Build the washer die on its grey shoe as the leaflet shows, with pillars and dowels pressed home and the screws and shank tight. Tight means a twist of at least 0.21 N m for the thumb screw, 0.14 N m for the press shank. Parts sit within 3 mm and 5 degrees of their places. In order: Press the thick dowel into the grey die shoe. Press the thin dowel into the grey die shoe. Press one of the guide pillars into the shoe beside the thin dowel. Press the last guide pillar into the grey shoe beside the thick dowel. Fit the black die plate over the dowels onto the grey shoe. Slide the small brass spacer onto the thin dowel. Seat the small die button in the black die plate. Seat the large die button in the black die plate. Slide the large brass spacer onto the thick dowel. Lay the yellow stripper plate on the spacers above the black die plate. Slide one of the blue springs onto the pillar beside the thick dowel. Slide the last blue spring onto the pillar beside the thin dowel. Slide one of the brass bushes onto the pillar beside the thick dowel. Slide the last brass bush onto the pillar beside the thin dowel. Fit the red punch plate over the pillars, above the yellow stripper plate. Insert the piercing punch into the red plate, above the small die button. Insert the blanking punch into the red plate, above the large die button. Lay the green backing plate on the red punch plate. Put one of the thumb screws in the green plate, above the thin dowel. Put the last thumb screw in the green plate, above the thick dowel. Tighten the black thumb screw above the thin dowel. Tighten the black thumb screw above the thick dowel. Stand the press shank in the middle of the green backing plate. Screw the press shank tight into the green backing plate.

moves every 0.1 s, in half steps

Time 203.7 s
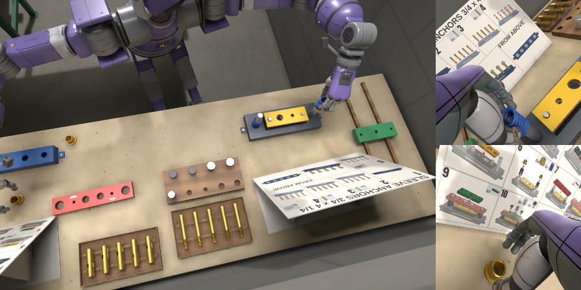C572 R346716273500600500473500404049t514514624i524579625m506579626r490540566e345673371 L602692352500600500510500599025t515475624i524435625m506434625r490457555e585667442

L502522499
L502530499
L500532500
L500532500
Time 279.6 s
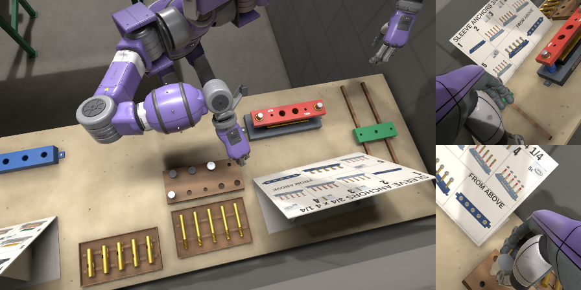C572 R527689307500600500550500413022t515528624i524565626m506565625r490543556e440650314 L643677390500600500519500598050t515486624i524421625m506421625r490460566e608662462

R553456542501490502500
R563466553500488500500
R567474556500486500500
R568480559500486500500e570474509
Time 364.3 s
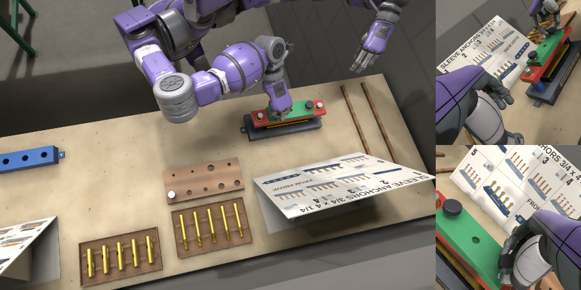C572 R560694344500600500543500410017t515531624i523562624m506564625r490543555e485640324 L632686387493598480535521591046t515484624i523422625m507423626r490460566e607680467

R497504499501536502500
R497504499500534500500
R498504501498534501500
R497504499499536503500
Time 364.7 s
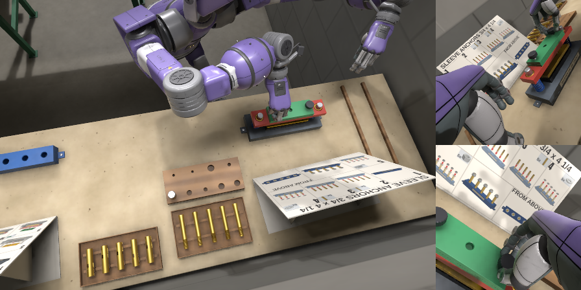C572 R560694344500600500523500403017t515531624i523562624m506564625r490543555e491639328 L632686386493598480535521591046t515484624i523422625m507423626r490460566e607680467

R497504499501536502500m500492497
R498504501500536500500
R498504501500534500500e524494518
R498504501501534502500e520484524
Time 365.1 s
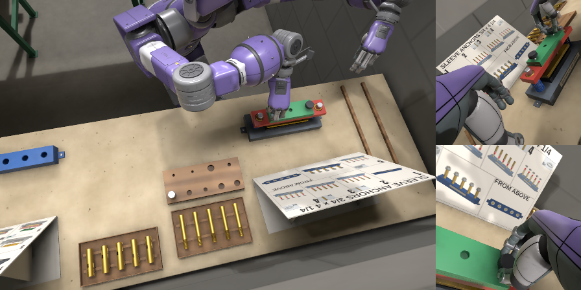C572 R560694344500600500495500400017t515531624i523563624m506564625r490543555e496639332 L632686386493598480535521591046t515484624i523422625m507423626r490460566e607680467

R498504501501534502500e519480527
R496504501500534500500e519488522
R498504501500532500500
R498504501501528502500e518514508
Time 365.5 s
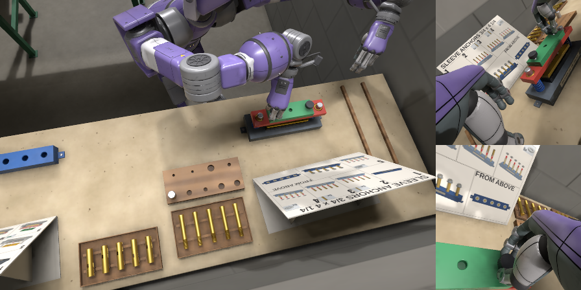C572 R560694344500600499475500403017t515531624i523563624m506564625r490543555e500636336 L632686386493598480535521591046t515484624i523422625m507423626r490460566e607679467

R498504501501520502500e514518503
R498504501501512502500
R498504501502506499500
hold
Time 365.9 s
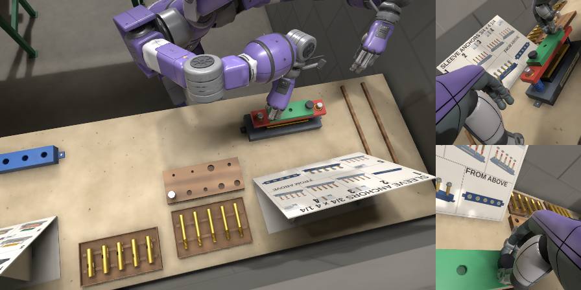C572 R560694344500600500465500406017t515531624i523563624m506564625r490543555e502638337 L632686386493598480535521591046t515484624i523422625m507423626r490460566e607680467

hold
R498502501501500502500t500511497i499495499m500493497
Rt500504499i500498500m500498499
R496500501t500499500i500501500m500501500
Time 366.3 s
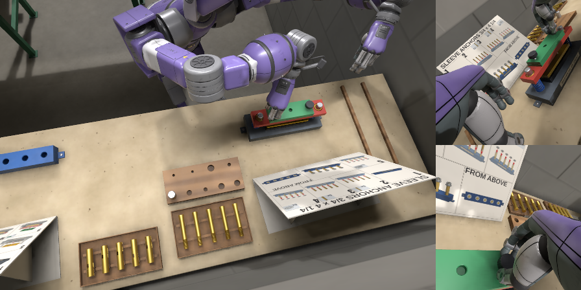C572 R560694344500600500464500407019t515530624i524563625m506564625r490543555e502638337 L632686386493598480535521591046t515484624i523422625m507423626r490460566e607680467

Rt500499500i500501500m500501500
Rt500498500i500502500m500502500
Rt500498500i500502500m500502500
R501498502t500494500i500505500m500506500r500499502
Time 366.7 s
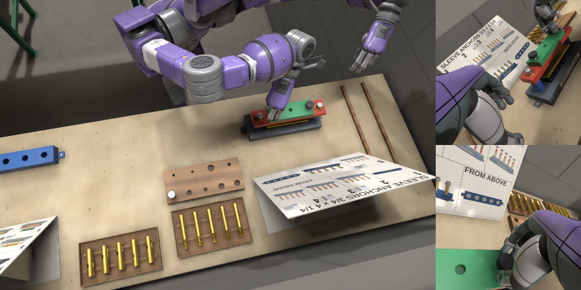C572 R560694344499600500464500407024t515527624i524566625m506567625r490543555e502638337 L631686386493598480535521591046t515484624i523422625m507423626r490460566e607680467

Rt500491500i499511500m500509500r500499505
Ri500508500r500497506
Ri500504500r500498506
Rr500499505
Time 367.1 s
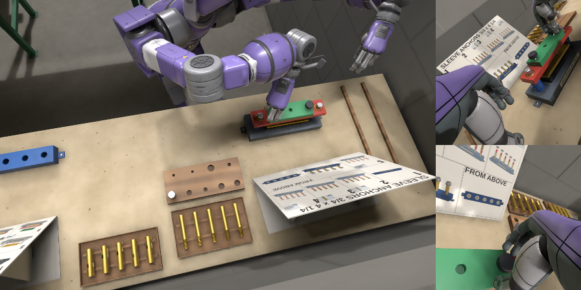C572 R560694344499600500465500407041t515519624i524575625m506575625r490540563e502638337 L631686386493598480535521591046t515484624i523422625m507423626r490460566e607680467

R497492499r500500504
R497478499
R497466497
R493458494e485472506
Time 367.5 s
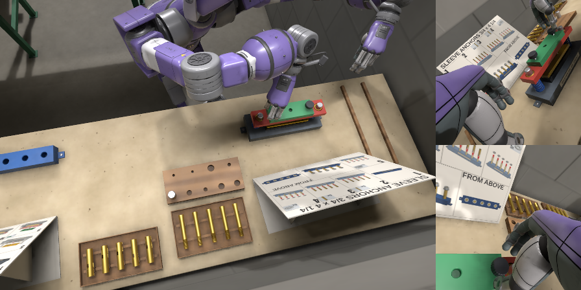C572 R559690344500600500464500407041t515519624i524575625m506575625r490540566e501636337 L631686386493598480535521591046t515484624i523422625m507423626r490460566e607680467

R481464484500496500500e468462502
R464474469500490500500e449464485
R444486451500486500500
R430492435500484500500
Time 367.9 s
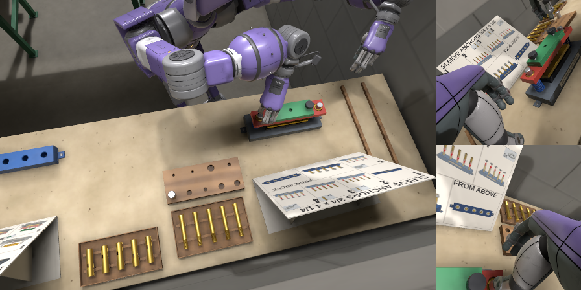C572 R551684336500600500471500404041t515519624i524575625m506575625r490540566e491630334 L632686387493598480535521591046t515484624i523422625m507423626r490460566e607680467

R419498429500482500500
R415500426500480500500
R419502429501480502500
R422502432501480502500
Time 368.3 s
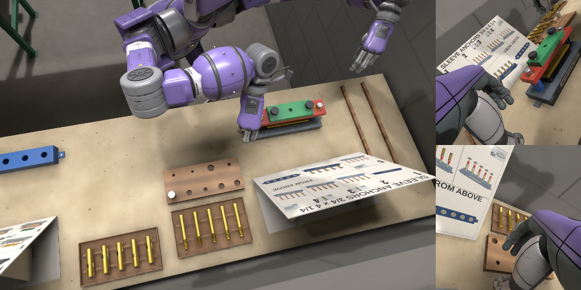C572 R534684321499600500485500401041t515519624i524575625m506575625r490540566e469631323 L631686386493598480535521591046t515484624i523422625m507423626r490460566e607680467

R421502434500482500500
R420502432500482500500
R418506433500482500500
R416512434500482500500
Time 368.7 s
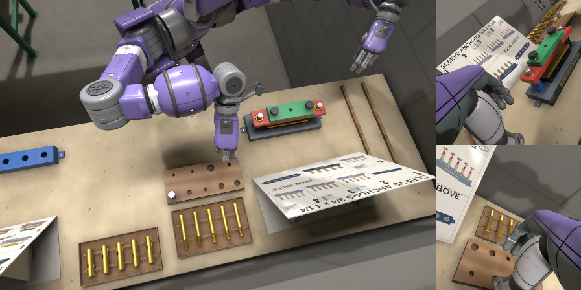C572 R517685307500600500499500400041t515519624i524575625m506575625r490540566e446638318 L632686386493598480535521591046t515484624i523422625m507423626r490460566e607680467

R417518436500484500500
R418522438501486502500
R418524438499486503500
R418524439498486501500e410566518
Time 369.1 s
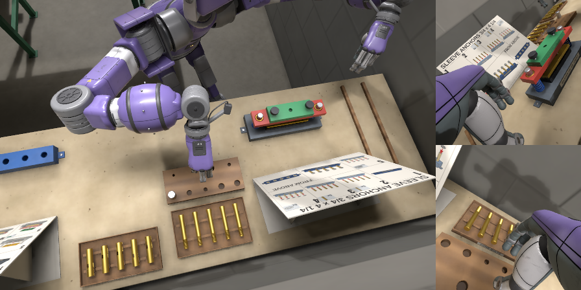C572 R500689294499600500510500400041t515519624i524575625m506575625r490540566e425648320 L632686386493598480535521591046t515484624i523422625m507423626r490460566e607680467

R416526438500486500500
R413524437500486500500
R416522438500486500500
R427524445500486500500
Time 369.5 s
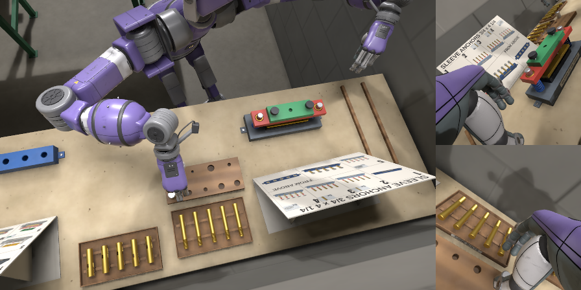C572 R483694282499600501520501402041t515519624i524575625m506575625r490540566e408660326 L631686386493598480535521591046t515484624i523422625m507423626r490460566e607680467

R442528456500490500500
R462534470498494501500
R481540484498496501500
R493546494
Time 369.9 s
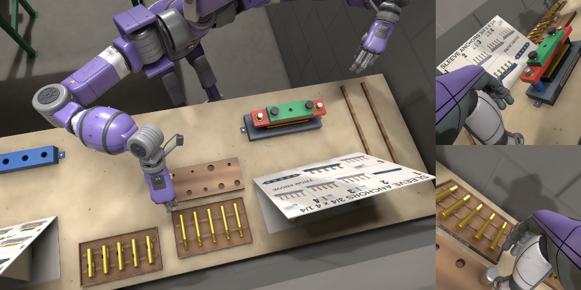C572 R476700276499600500524500403041t515519624i524575625m506575625r490540566e402665330 L631686386493598480535521591046t515484624i523422625m507423626r490460566e607680467

R497546499
R498540501
R501526502
hold
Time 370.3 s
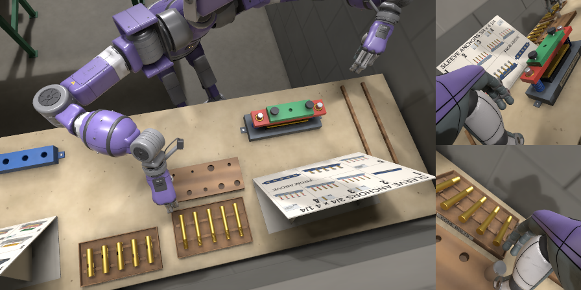C572 R476708276499600500524500403041t515519624i524575625m506575625r490540566e401667331 L631686386493598480535521591046t515484624i523422625m507423626r490460566e607680467

hold
hold
L497500497503496501500
L493500492503488501500
L487498488503480501500
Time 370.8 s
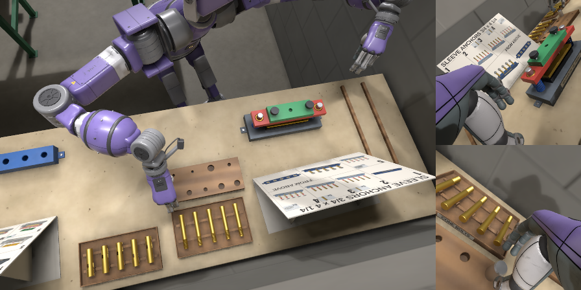C572 R476709276499600500524500403041t515519624i524575625m506575625r490540566e401668331 L631686386493598481531520593046t515484624i523422625m507423626r490460566e607680467

L482498486503474501500
L478496483505468502500
L478496481507464502500i500501500
L478496481507464502500e494482517
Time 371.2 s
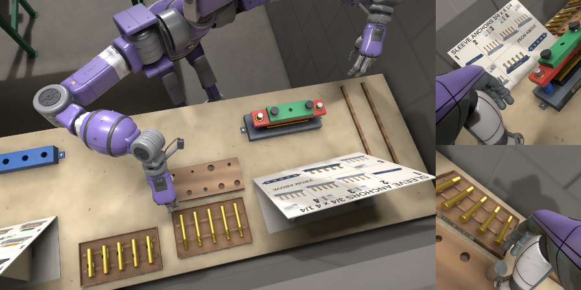C572 R476708276499600500524500403041t515519624i524575625m506575625r490540566e401668331 L627686383496599484510517598046t515484624i523423625m507423626r490460566e606678471

L475498480505462502500e496486512
L477498479505462502500e500494500
L477500479505462502500
L477498479505464502500
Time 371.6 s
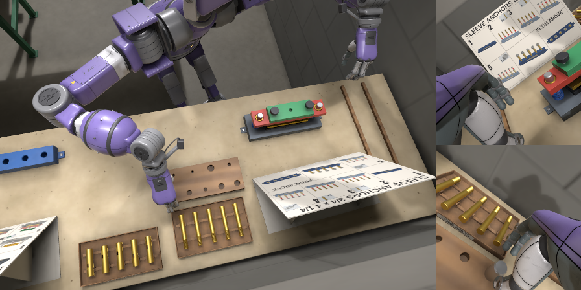C572 R476708276499600500524500403041t515519624i524575625m506575625r490540566e401667331 L622685378499599487483512598046t515484624i523423625m507423626r490460566e606676472

L477498479505464502500t500499500m500501500
L476496477507464502500
L476498477507462502500
L476498477507462502500
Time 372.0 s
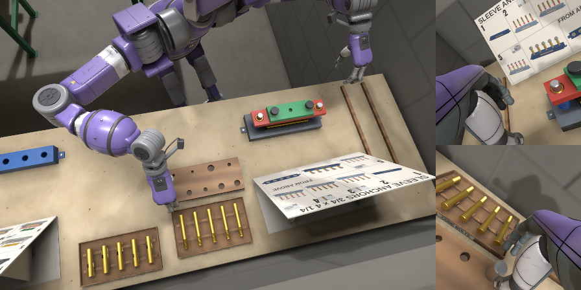C572 R476708276499600500524500403041t515519624i524575625m506575625r490540566e401667331 L618685375500600491461508592045t515483624i523423625m507423625r490460566e608678464

L477498479505464502500
L475498480505464502500
L475498480507462502500
L475496480506462500500e508490437
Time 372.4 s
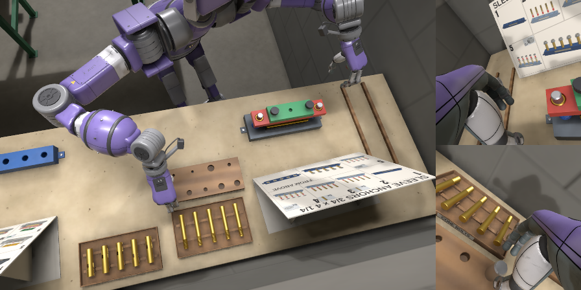C572 R476708276499600500524500403041t515519624i524575625m506575625r490540566e401667331 L613685371500600495438504579045t515483624i523423625m507423625r490460566e611680451

L477498479506464500500e506478444
L478498481504464500500e504474449
L479498480503464501500e501474448
L481498479503464501500e499468453
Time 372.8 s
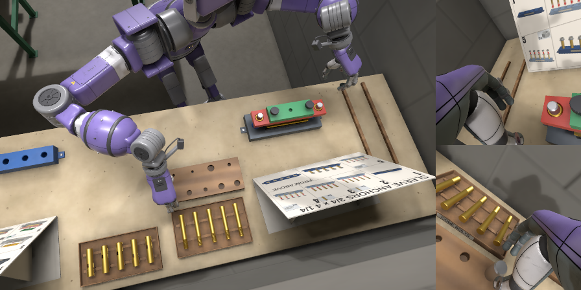C572 R476708276499600500524500403041t515519624i524575625m506575625r490540566e401668331 L608684366501600499418501557045t515483624i523423625m507423625r490460566e611675441

L482502481503462501500e497452465
L481502484501462502500e497440475
Re499508498 L481504484500462500500e494430479
L483504483500462500500e490432474
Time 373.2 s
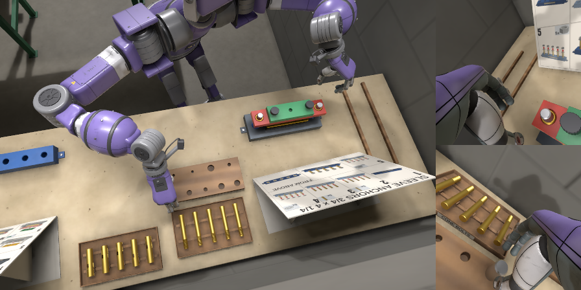C572 R476709276499600500524500403041t515519624i524575625m506575625r490540566e401668331 L604685363500600501406500533045t515483624i523423625m507423625r490460566e611664434

L482498481500462500500e484428470
Re499498503 L483504483500462500500e481436467
L483504483500462500500e478442466
R500496500499500498500 L483496483500462500500e475442463
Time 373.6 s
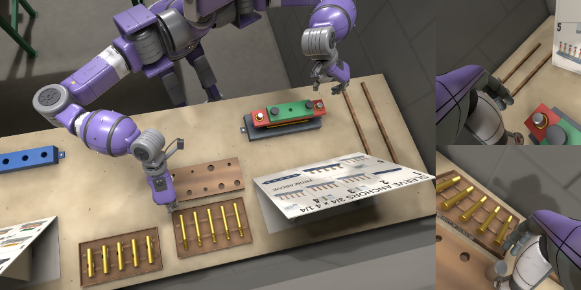C572 R476708276499600500524500403041t515519624i524575625m506575625r490540566e401667331 L601685359500600500400500506045t515483624i523423625m507423625r490460566e607650427

R498502501 L485500484500464500500e475450463
L485500482500462500500e472454461
L483502483500462500500e469458458
L481502484500462500500e469464458
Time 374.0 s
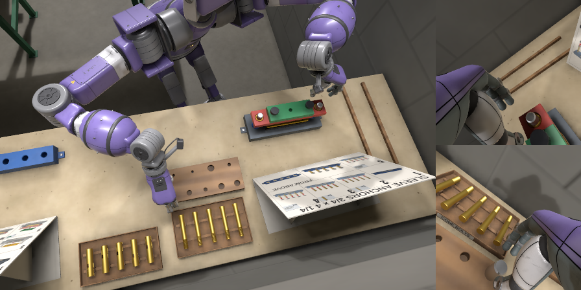C572 R476709276499600500524500403041t515519624i524575625m506575625r490540566e401667331 L597685356500600500402500479045t515483624i523423625m507423625r490460566e601641419

L483500483500464500500e467466459
L483502483500464500500e467470459
L481502484500462500500e467476459
L481500484500464500500e466478462
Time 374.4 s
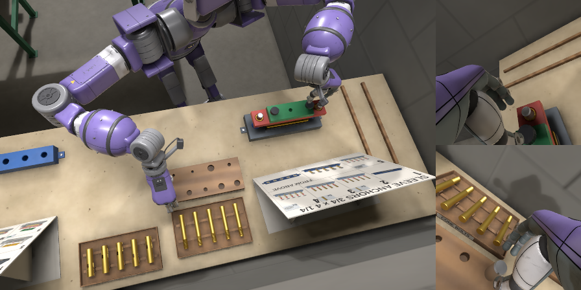C572 R476708276499600500524500403041t515519624i524575625m506575625r490540566e400667331 L594685353500600500410500457045t515483624i523423625m507423625r490460566e594634411

L483504485500468500500e470484467
L487508490500474500500e479492474
L493514492500480500500e488500479
L497526497500484500500e490500487
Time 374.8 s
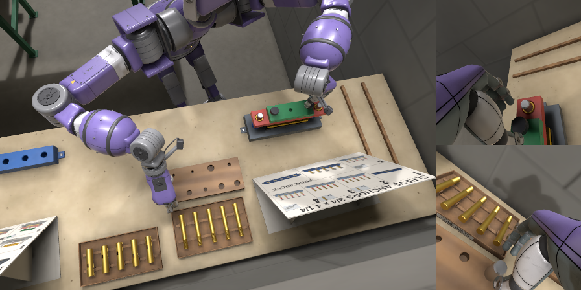C572 R476708276499600500524500403041t515519624i524575625m506575625r490540566e400667331 L591687350500600500422500437045t515483624i523423625m507423625r490460566e590632405

L497532499500486500500e489496489
L500530500500490500500e495500491
L501524502500492500500
L501516502
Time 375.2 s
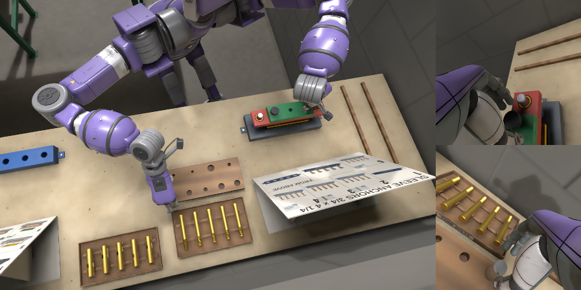C572 R476708276499600500524500403041t515519624i524575625m506575625r490540566e400667331 L590693350500600500428500431045t515483624i523423625m507423625r490460566e588633403

hold
L500502500
hold
Lt500498500i500503500m500503500
Lt500492500i500508500m500509500
